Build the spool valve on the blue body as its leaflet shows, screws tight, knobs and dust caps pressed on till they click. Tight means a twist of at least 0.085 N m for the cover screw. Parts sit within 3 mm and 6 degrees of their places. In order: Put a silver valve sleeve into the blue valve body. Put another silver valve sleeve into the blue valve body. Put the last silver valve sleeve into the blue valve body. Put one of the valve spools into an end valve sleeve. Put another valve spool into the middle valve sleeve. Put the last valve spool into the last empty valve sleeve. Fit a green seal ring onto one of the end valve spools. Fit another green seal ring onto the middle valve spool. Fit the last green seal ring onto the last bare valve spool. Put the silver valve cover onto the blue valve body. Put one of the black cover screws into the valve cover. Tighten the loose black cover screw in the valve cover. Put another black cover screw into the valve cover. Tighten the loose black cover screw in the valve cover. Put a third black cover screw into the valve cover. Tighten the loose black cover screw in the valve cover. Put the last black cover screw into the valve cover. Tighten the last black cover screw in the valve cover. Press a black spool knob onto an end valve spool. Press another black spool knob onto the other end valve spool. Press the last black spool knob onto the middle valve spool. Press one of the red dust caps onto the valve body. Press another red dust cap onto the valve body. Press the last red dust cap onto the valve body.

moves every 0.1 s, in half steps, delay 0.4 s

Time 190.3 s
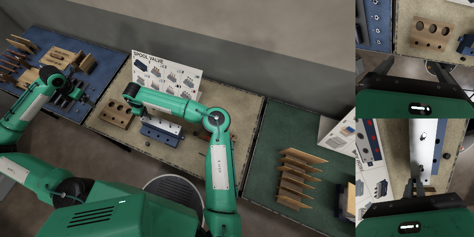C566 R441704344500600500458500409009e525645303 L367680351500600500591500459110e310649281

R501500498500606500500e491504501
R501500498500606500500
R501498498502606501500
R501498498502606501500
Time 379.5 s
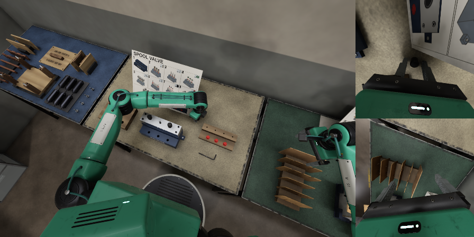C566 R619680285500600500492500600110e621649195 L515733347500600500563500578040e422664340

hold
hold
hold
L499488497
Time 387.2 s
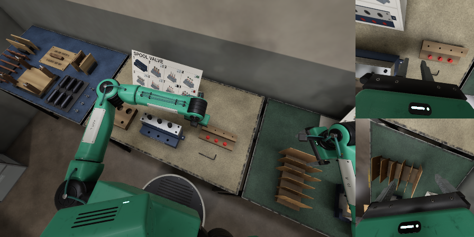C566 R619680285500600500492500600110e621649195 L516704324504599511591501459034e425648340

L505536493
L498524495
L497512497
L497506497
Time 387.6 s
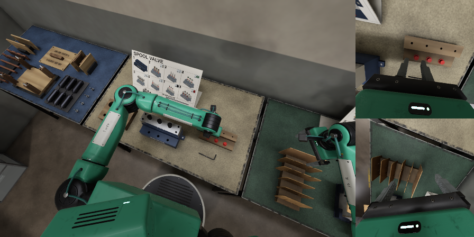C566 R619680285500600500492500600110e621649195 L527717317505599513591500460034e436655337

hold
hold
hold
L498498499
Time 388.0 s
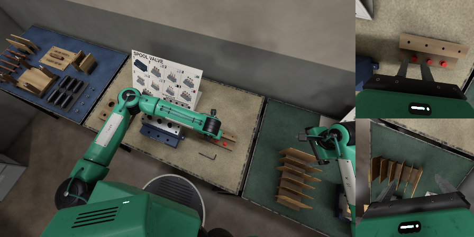C566 R618680285500600500492500600110e621649195 L528722316506599513591500460034e436658337

L498500499
L496508499
L496518499
L496526499
L498528499
L498522499
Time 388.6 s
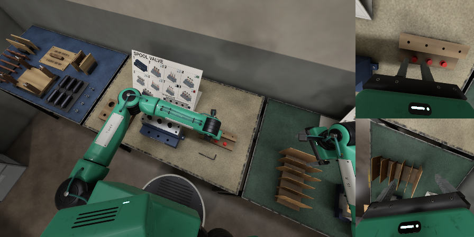C566 R619680285500600500492500600110e621649195 L528723316506599513591500459034e436658337

L498514499
hold
L498500499
L496500499503500499466
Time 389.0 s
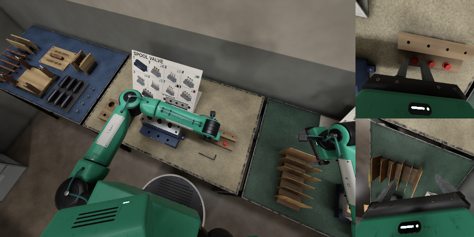C566 R618680285500600500492500600110e621649195 L528729316506599513591500459034e436662337

hold
L498498499500500500500
hold
L498496499
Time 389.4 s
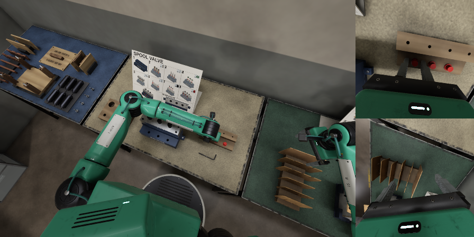C566 R618680285500600500492500600110e621649195 L528730316506599513591500459033e436662337

L498490499e504490499
L498480499
L498474499
L496472499
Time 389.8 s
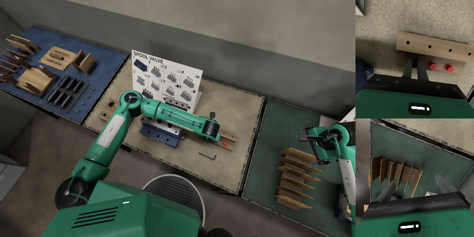C566 R618680285500600500492500600110e621649195 L528730316506599514591500459015e436662337

L496478499
L499486497
L499492497
hold
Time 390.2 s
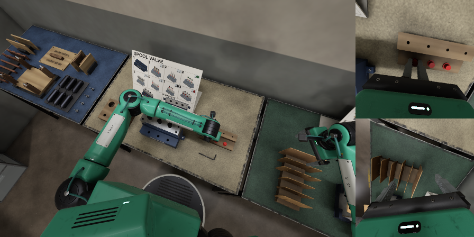C566 R618680285500600500492500600110e621649195 L528726316506599514591500459015e436659337

hold
hold
L481494487
L463488474
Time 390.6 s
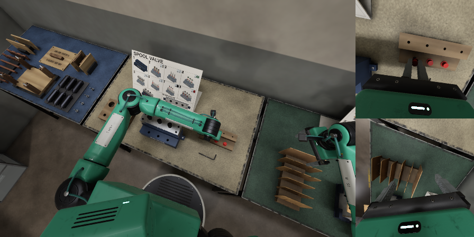C566 R619680285500600500492500600110e621649195 L528724316506599514591500459015e436658337

L439480463
L419476458e450486516
L406476460e439484516
Re501504504 L402476465e433482516
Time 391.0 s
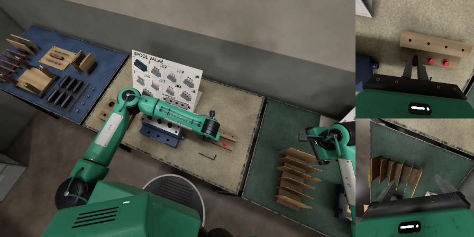C566 R619680285500600500492500600110e621649195 L524723313506599514591500459015e434658338

L400476472
L397476480
L395474490
L394476498
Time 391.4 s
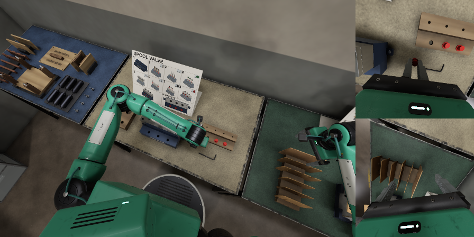C566 R618680285500600500492500600110e621649195 L506718305507599514591499459015e421654341

L395478509e397480497
L396480517
L396484528
L400488536
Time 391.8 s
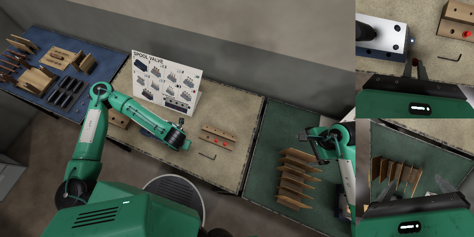C566 R618680285500600500492500600110e621650195 L484713303507599514591499459015e401652343

L407488545
L411492551
L421500554
L433510555
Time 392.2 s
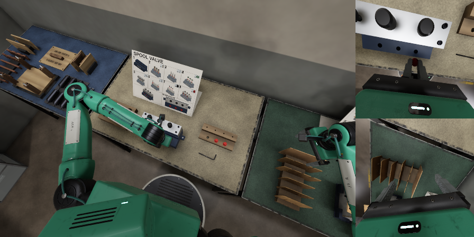C566 R618680285500600500492500600110e621649195 L463710308507599514591499459015e375649339

L455522541
L475530523e474510484
L490528509e492508497
L497518503
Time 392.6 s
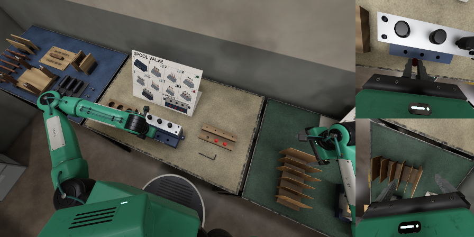C566 R618680285500600500492500600110e621649195 L446710320506599513591500459015e352649329

L498508499
L499504497
hold
hold
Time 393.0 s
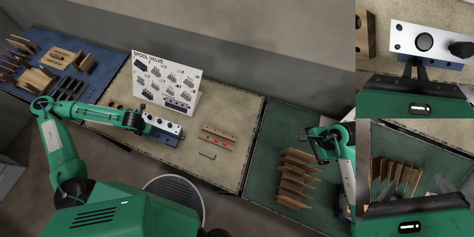C566 R618680285500600500492500600110e621650195 L443715323506599514591500459015e348651327

hold
L496502499
L496506499
L498510499
L498512499
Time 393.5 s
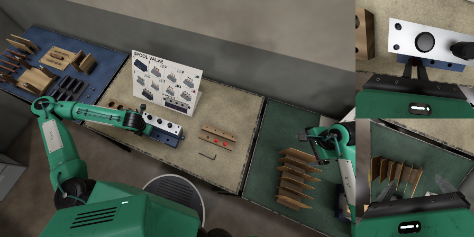C566 R618680285500600500492500600110e621650195 L443716323506599514591500459015e348652327

L498514499
L498514499
L498514499
L498516499
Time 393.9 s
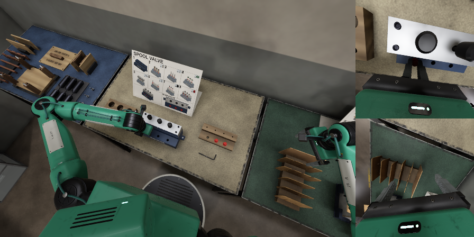C566 R618680285500600500492500600110e621650195 L443718323506599514591500459015e348653327

L499516497
L498516499
hold
hold
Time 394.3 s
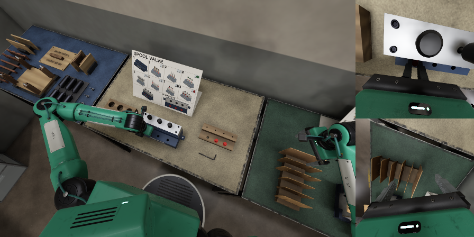C566 R618680285500600500492500600110e621649195 L443721323506599514591500459015e348655327

L498508499
L498502499
L498500499
hold
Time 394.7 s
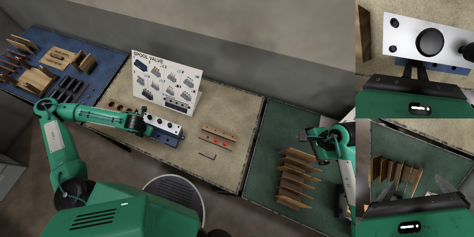C566 R618680285500600500492500600110e621649195 L443721323506599514591500459015e348655327

hold
hold
L498500499500500500514
L498500499500500500511
hold
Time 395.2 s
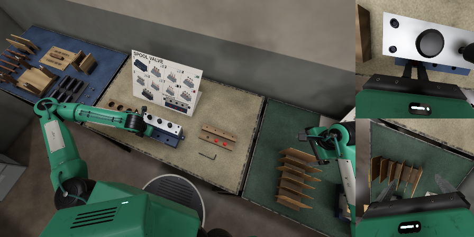C566 R618680285500600500492500600110e621650195 L443721323506599514591500459015e348655327

hold
L497494497500500500507
L499476497
L502460494
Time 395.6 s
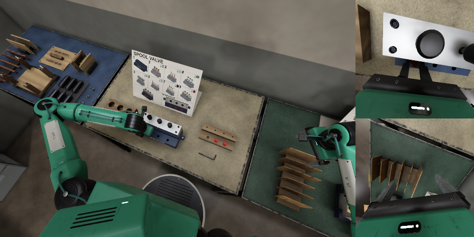C566 R618680285500600500492500600110e621650195 L443721323506599513591500460026e348655327

Re501502504 L518458481e522476515
L537466462e553482530
L562480446e585488546
L581494436
L591502437
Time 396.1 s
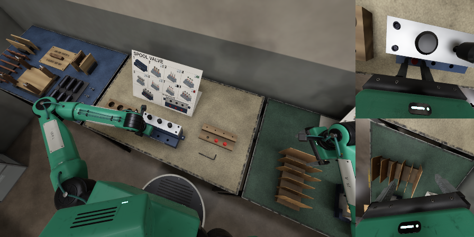C566 R618680285500600500492500600110e621650195 L444716322506599513591500460033e350652328

L594504445
L598506453501500498500
L600508460e634504519
L603506469e627502508
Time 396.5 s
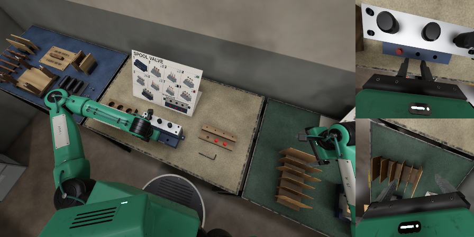C566 R618680285500600500492500600110e621650195 L458713311506599514591500460033e373651339

L606504479
L607502486
L606502494
L609500504
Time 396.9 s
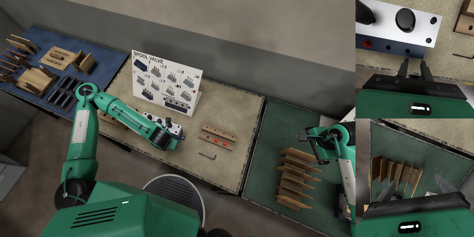C566 R618680285500600500492500600110e621650195 L480714302506599514591500460033e402652343

L609498512501502498500
L607498522e581500476
Re499496502 L604498531e573500475
L597502537e569500474
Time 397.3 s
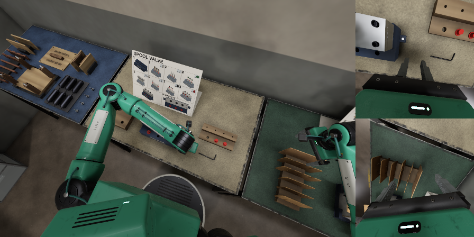C566 R619680285500600500492500600110e621650195 L503715300505599514592501460033e425654341

L586510540
L562516533
L536528524
L514528514
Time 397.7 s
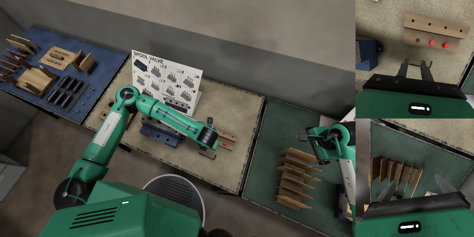C566 R618680285500600500492500600110e621650195 L527715304505599514591501459033e441654335

L502520505
L497510501
L497506501
hold
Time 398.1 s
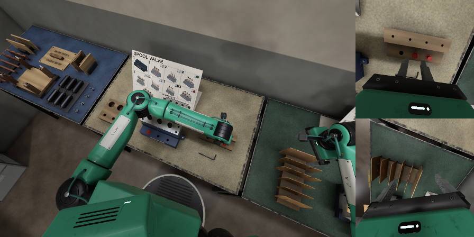C566 R619680285500600500492500600110e621650195 L539720310506599514591501459033e448657332

hold
hold
hold
hold
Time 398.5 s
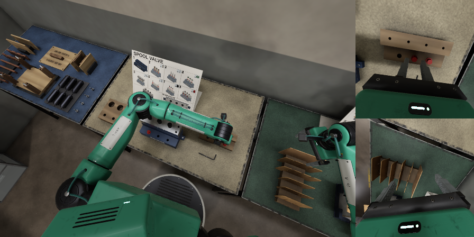C566 R618680285500600500492500600110e621650195 L539723311506599514591500459033e448659332

L496496499
hold
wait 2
L496508499
L496520499
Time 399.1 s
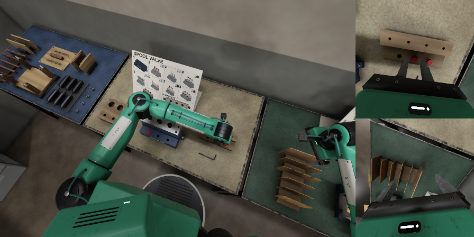C566 R618680285500600500492500600110e621650195 L539722311506599514591500459033e447658332

L498528499
L498526499
L499520497
L497514497
L498508499
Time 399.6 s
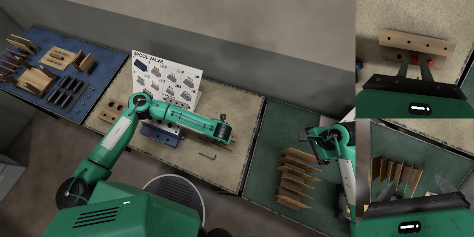C566 R618680285500600500492500600110e621650195 L539726311506599514591500459033e447661332

hold
hold
L497498497500500500467
hold
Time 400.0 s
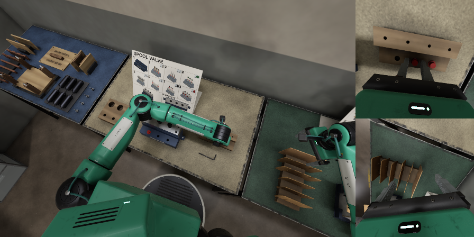C566 R618680285500600500492500600110e621650195 L539730311506599514591500459033e447663332

hold
hold
L498496499
L498488499
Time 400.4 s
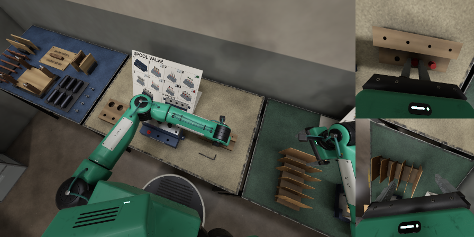C566 R618680285500600500492500600110e621650195 L539730311506599514591500459015e448663332

L498480499
L498474499e504482499
L498472499
L497478497
L496486499
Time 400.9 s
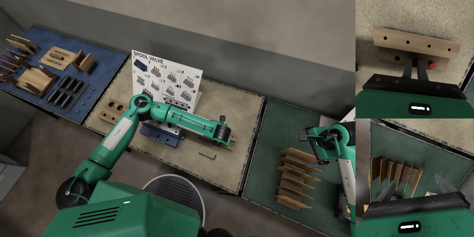C566 R619680285500600500492500600110e621650195 L539728311506599514591500459015e447662332

hold
hold
hold
L480496484
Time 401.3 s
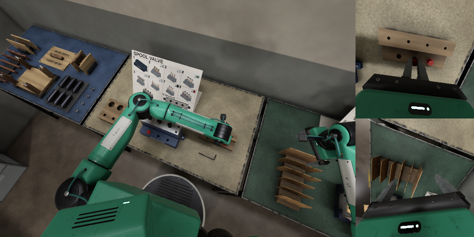C566 R618680285500600500492500600110e621650195 L539724311506599514591500459015e447659332

L458492468
L431488456
L409486452e447492523
L397484454e440486525
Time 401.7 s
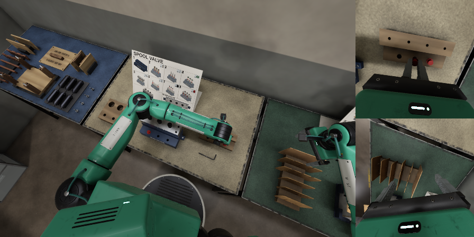C566 R619680285500600500492500600110e621650195 L538724310506599514591500459015e447659333

L393482461
L389482472497498501500
L388478485
L388478498
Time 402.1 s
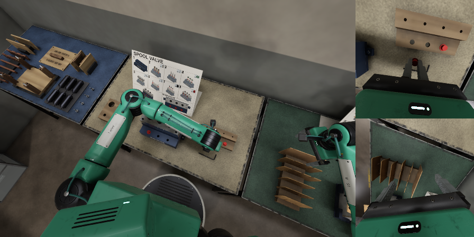C566 R618680285500600500492500600110e621650195 L521721300507599514591500459015e436657337

L388476508e402480513
L391476520e390476509
L392476529
L396478541
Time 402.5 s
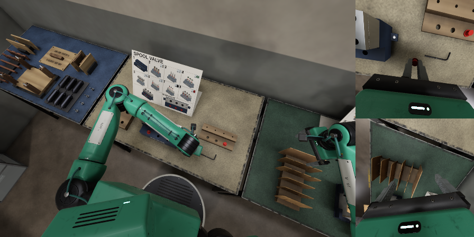C566 R618680285500600500492500600110e621650195 L497717297507599514591499460015e417655342

L401480551
L409486558
L421494559
L442510547e418502474
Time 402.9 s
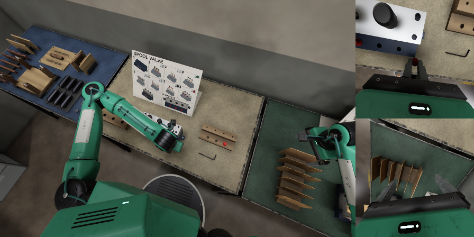C566 R618680285500600500492500600110e621650195 L475712303507599513591499460015e391651343

L465524532e455508484
L483526517e481508493
L494520504e494508498
L498512499e500508500
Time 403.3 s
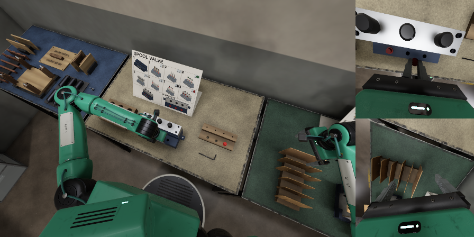C566 R618680285500600500492500600110e621650195 L459711315507599513591499460015e367650337

Le500510500
L496500499
L496500499
hold
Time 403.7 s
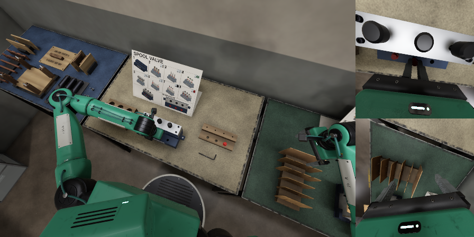C566 R619680285500600500492500600110e621650195 L457716317506599513591500460015e365652336

hold
hold
hold
L498502499
L498506499
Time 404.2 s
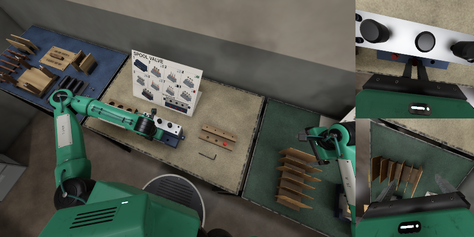C566 R618680285500600500492500600110e621649195 L457716317506599513592500460015e365653336

L498510499
L498512499
L498512499
L498514499
L498514499
L496514499
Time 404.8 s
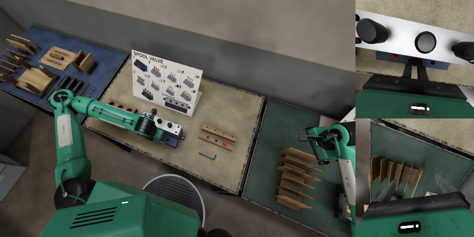C566 R618680285500600500492500600110e621649195 L457718317506599513591500460015e365654336

L497514497
L497518497
hold
hold
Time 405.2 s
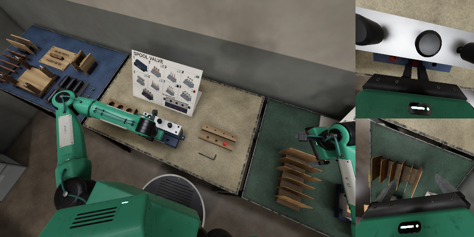C566 R618680285500600500492500600110e621649195 L457721317506599513591500460015e365656336

L499508497
L499500497
hold
L499498497
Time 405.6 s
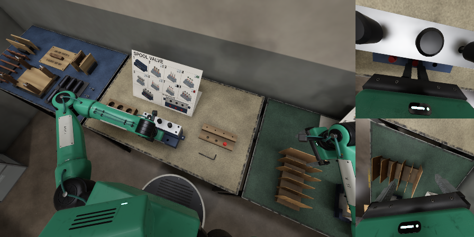C566 R618680285500600500492500600110e621649195 L457721317506599514592500460015e365656336

hold
hold
L499498497500500500514
L499498497500500500511
hold
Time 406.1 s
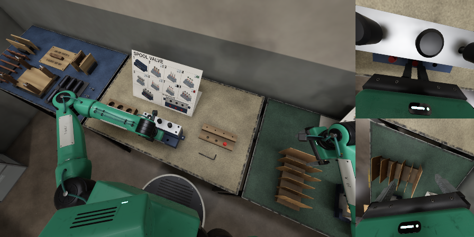C566 R618680285500600500492500600110e621649195 L457721317506599514592500460015e365656336

hold
L496496499500500500507
L498478499e504482501
L502460494
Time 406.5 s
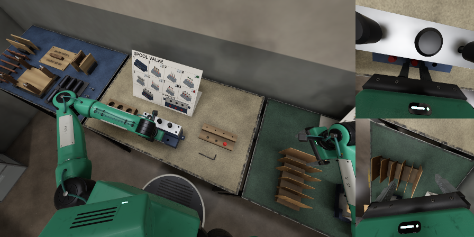C566 R619680285500600500492500600110e621649195 L457721317506599514591500460026e365656336

L518458481
L535466462
L558482446
L576494438
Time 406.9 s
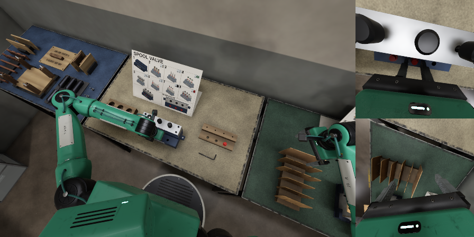C566 R618680285500600500492500600110e621650195 L457717317506599514591500460033e366653336

L588504438e634502523
L594506445
L598506453
L600506460
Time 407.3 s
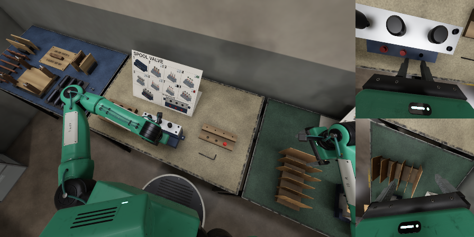C566 R618680285500600500492500600110e621650195 L469713307506599514591500460033e384652341

L602504471
L604504478e607504481
L605502487
L606500496
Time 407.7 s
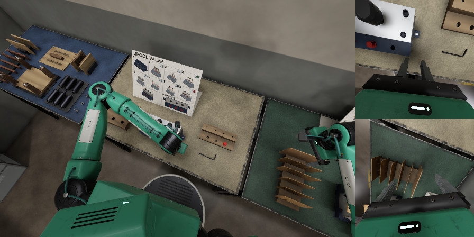C566 R619680285500600500492500600110e621650195 L490714296505599514592501460033e412653343

L604500506
L605498515
L606498524
L604500531e567500467
